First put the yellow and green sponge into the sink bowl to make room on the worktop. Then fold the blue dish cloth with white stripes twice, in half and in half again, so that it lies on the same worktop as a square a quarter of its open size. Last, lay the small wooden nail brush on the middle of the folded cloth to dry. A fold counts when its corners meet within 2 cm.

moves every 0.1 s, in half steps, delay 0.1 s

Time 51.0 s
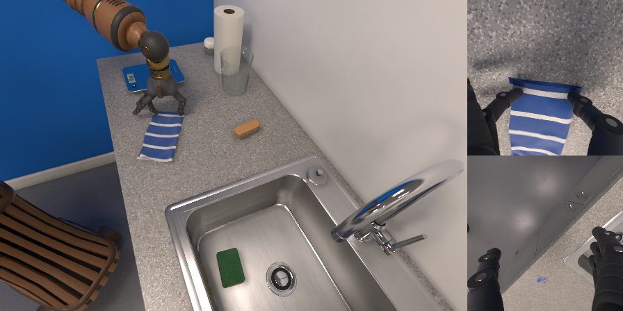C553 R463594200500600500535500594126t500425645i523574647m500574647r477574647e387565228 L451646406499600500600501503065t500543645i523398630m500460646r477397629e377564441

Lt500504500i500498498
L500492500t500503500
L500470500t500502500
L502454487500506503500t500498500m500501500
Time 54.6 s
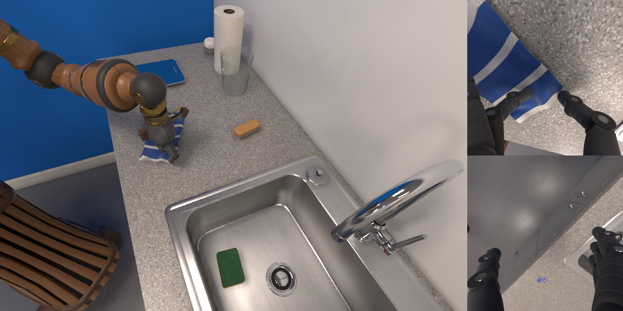C553 R463595200500600500535500594126t500425645i523574647m500574647r477574647e387565228 L457646359500600500567501426035t500527645i523401632m500474647r477397629e379601392

L497502503
L497506503
R500500503 L498508501
L500506500
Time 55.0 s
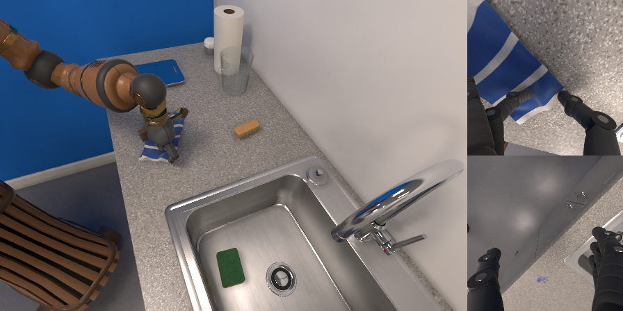C553 R463594200500600500535500594126t500425645i523574647m500574647r477574647e387565228 L457646359500600500567500426035t500527645i523401632m500474646r477397629e379601392

L500508500
hold
hold
Lt500496501i500497497m500504501
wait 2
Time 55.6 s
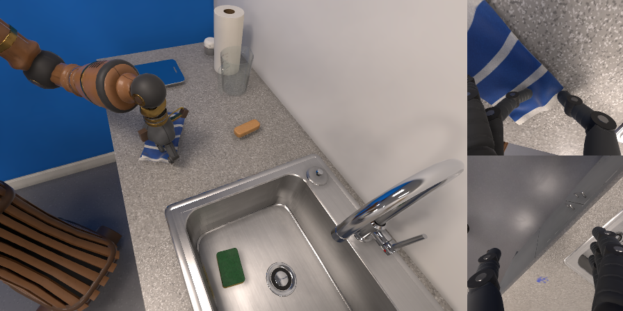C553 R463595200500600500535500594126t500425645i523574647m500574647r477574647e387565228 L457647359500600500567500426035t500527645i523401632m500474646r477397629e379601392

Lt500495500m500505500
L500508503500500500500t500495500i500496496m500505500
Lt500494500m500505500
Lt500495500m500505500
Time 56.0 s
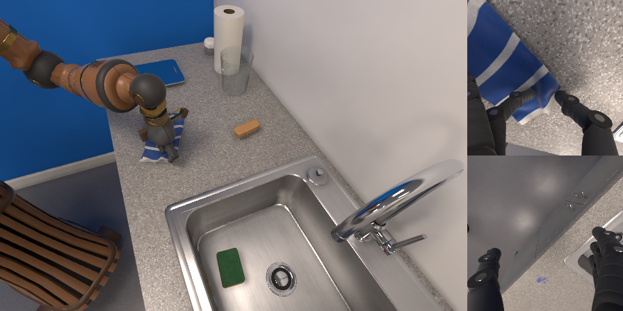C553 R463595200500600500535500594126t500425645i523574647m500574647r477574647e387565228 L457646359501600500567500426025t500522645i523402633m500479647r477397629e379601392

Lt500495500m500505500
Lt500495500m500504500
Lt500495500m500504500
Lt500496500m500504500
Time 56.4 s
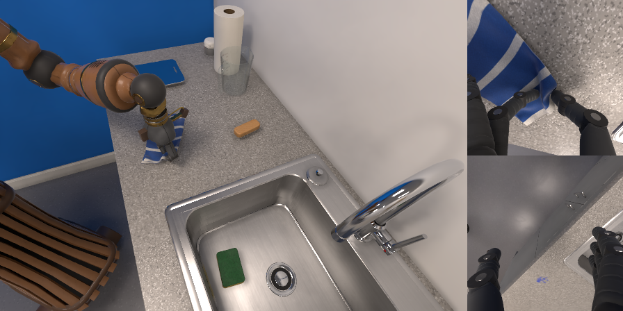C553 R463595200500600500535500594126t500425645i523574647m500574647r477574647e387565228 L458646359501600500567500426014t500517645i523402633m500485646r477397629e379601392

Lt500496500
Lt500496501m500504501
hold
Lt500496501m500504501
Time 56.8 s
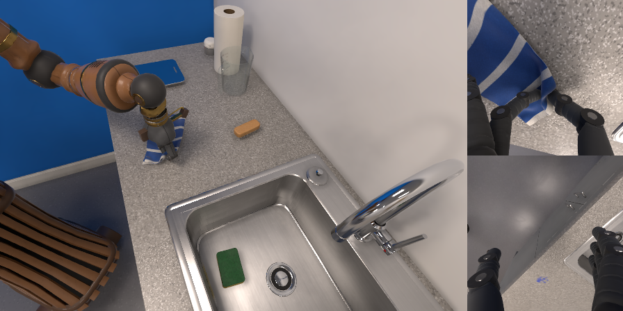C553 R463595200500600500535500594126t500425645i523574647m500574647r477574647e387565228 L458647359501600500567500426006t500512644i523402633m500488646r477397629e379601392

L498508501t500496500m500505500
Lt500495500m500505500
Lt500498499m500503499
Lt500485493i500497498m500522489r500503503
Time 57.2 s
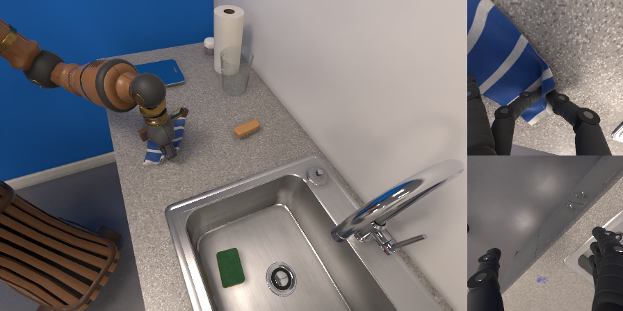C553 R463594200500600500535500594126t500425645i523574647m500574647r477574647e387565228 L457646359501600500567500426001t500510646i523402633m500491647r477397629e379601392

L498508501t500474484i500501500m500538474r500505504
Lt500468479i500504503m500545464r500506505
R500498500 Li500506505m500545465r500506505
R504500502 Li500507505r500506505
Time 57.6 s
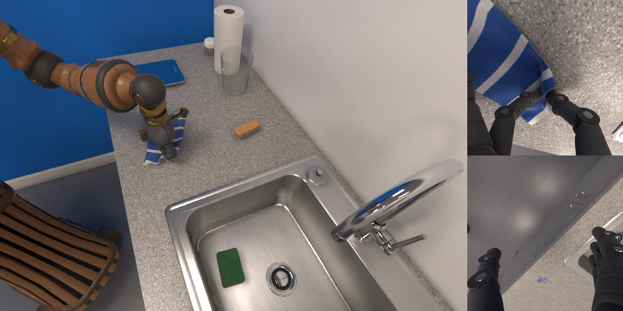C553 R462594200500600500535500594126t500425645i523574647m500574647r477574647e387566228 L457646359501600500567500426000t500508645i523404634m500492646r477402633e379601392

R504500502 Li500507505m500544466r500507505
Li500506504r500507505
L498496504500502500500i500506504r500507504
L492480518500508500500i500506503r500507504
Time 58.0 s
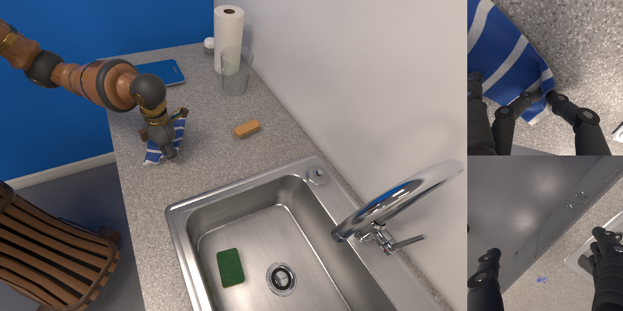C553 R463594200500600500535500594126t500425645i523574647m500574647r477574647e387565228 L457646359501600500567500426000t500508645i523411640m500492646r477409638e379601392

L485466532500516503500i500504502r500507504
L483456539500524503500i500503501r500507504
L486456544500536500500i500504502r500507504
L487462552500558500500i500504502
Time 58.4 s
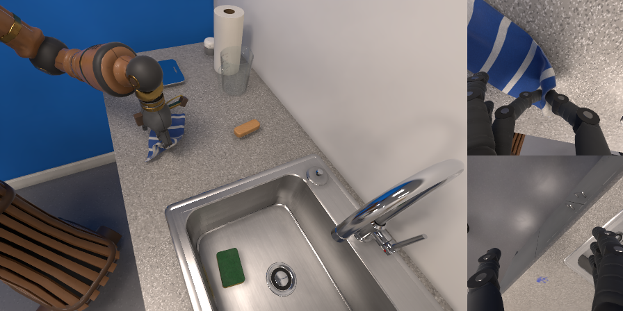C553 R463595200500600500535500594126t500425645i523574647m500574647r477574647e387565228 L455638366500600500555500416000t500508645i523417643m500492646r477417643e380598402

L491468556498574501500i500505502
L498476561498576501500
L503480561498570501500
L506484556500562500500
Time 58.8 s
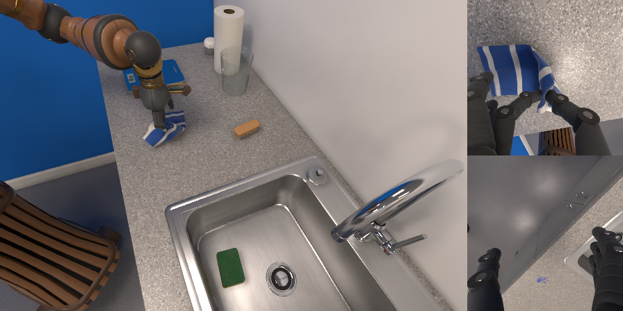C553 R463595200500600500535500594126t500425645i523574647m500574647r477574647e387566228 L453632379500600500504500400000t500508645i523422645m500492646r477421645e381585422

L507490544500548500500
L504494523500524500500
L501498504500506500500
hold
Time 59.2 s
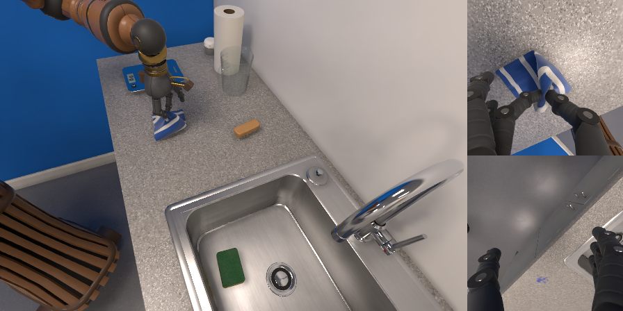C553 R463594200500600500535500594126t500425645i523574647m500574647r477574647e387565228 L455630387500600500475500403000t500508645i523422645m500492646r477421645e382574432

hold
L500498500500500500500
hold
L500500503
L502502514500504500500
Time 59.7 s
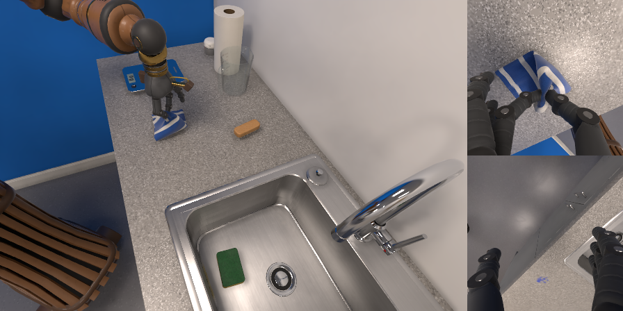C553 R463595200500600500535500594126t500425645i523574647m500574647r477574647e387565228 L455630387499600500475500403000t500508645i523422645m500492646r477421645e382574432

L507506526500506500500
L509508535499508498500
L506510537499508498500
L506514534500510500500
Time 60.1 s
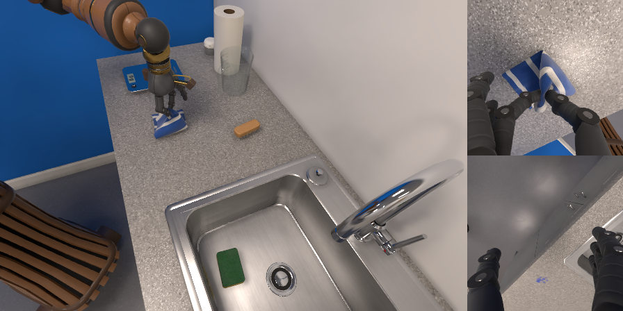C553 R463595200500600500535500594126t500425645i523574647m500574647r477574647e387566228 L456632392500600500471500404000t500508645i523422645m500492646r477421645e382570435

L510516529500514500500
L508518527500516500500
L506518524502514499500
L500510516
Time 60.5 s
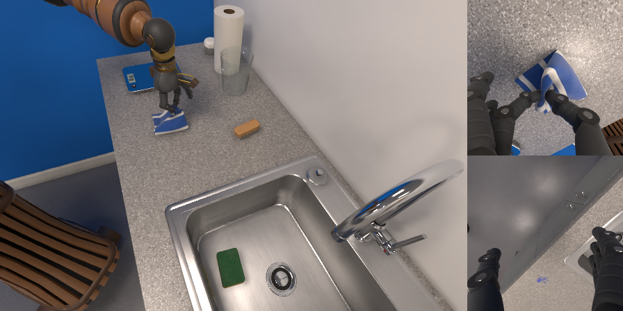C553 R463595200500600500535500594126t500425645i523574647m500574647r477574647e387566228 L458635399500600500462499408000t500508645i523422645m500492646r477421645e382566438

L498502507500502500500
R500498503 L497498503
L498498501
hold
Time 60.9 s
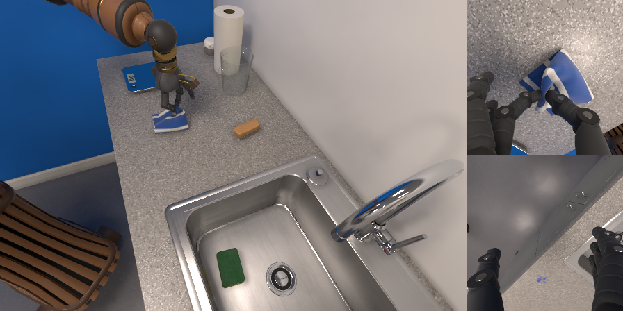C553 R463594200500600500535500594126t500425645i523574647m500574647r477574647e387565228 L458637401500600500459500409000t500508645i523422645m500492646r477421645e382566438

L500500500
hold
hold
hold
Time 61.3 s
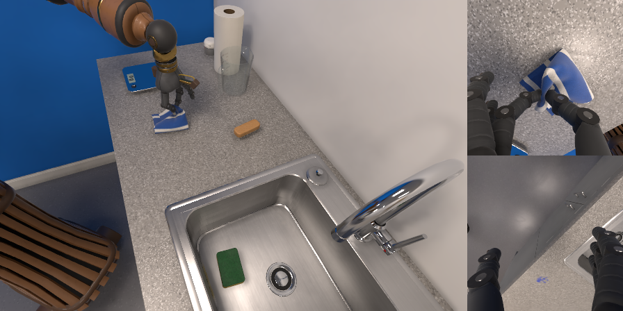C553 R463594200500600500535500594126t500425645i523574647m500574647r477574647e387565228 L458637401500600500459500409000t500508645i523422645m500492646r477421645e382566438

L495488494
L491480489
L482484489500498500500
R497498500 L474490491499496498500
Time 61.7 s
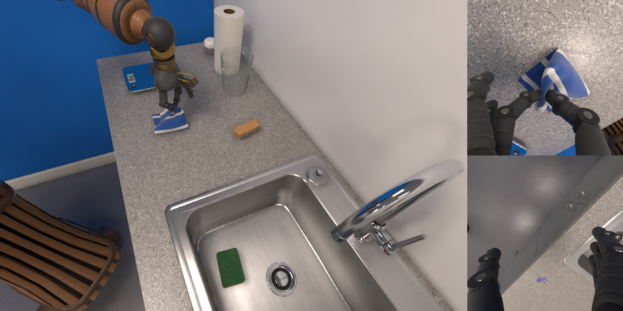C553 R463595200500600500535500594126t500425645i523574647m500574647r477574647e387565228 L457634400500600500459500409000t500508645i523422645m500492646r477421645e382563439

L472500495499496498500
L474508501500496500500
L483516505
L487520506
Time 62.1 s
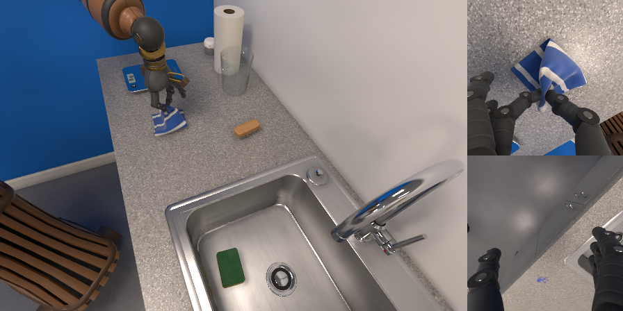C553 R463594200500600500535500594126t500425645i523574647m500574647r477574647e387565228 L451635399501600500462500408000t500508645i523422645m500492646r477421645e381556444

L493514504
hold
hold
hold
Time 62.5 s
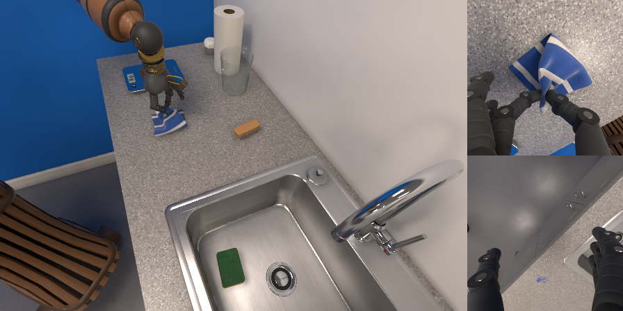C553 R463594200500600500535500594126t500425645i523574647m500574647r477574647e387565228 L450637400500600500462500408000t500508645i523422645m500492646r477421645e380557444

L499486493500498500500
L499472487500496500500
L500468484501494502500
L498470486501494502500
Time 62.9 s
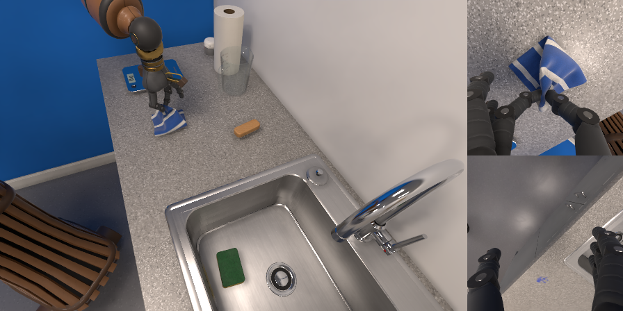C553 R463595200500600500535500594126t500425645i523574647m500574647r477574647e387565228 L450633398500600500464500407000t500508645i523422645m500492646r477421645e381554445

L498482491
L499494498
hold
hold
L503502503499478514500
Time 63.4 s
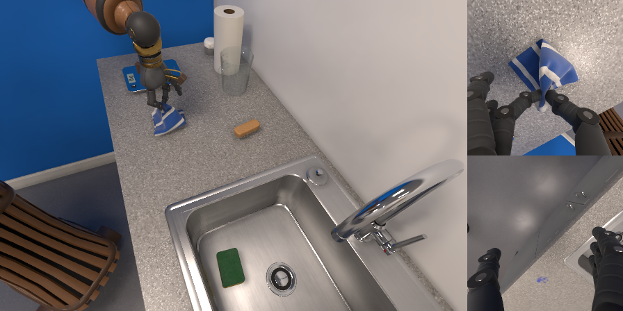C553 R463595200500600500535500594126t500425645i523574647m500574647r477574647e387565228 L450630396500600501466501406000t500508645i523422645m500492646r477421645e382552445

L504502505500458527500
L504504502502454530500
L505506503502454530500
L504504505502454530500
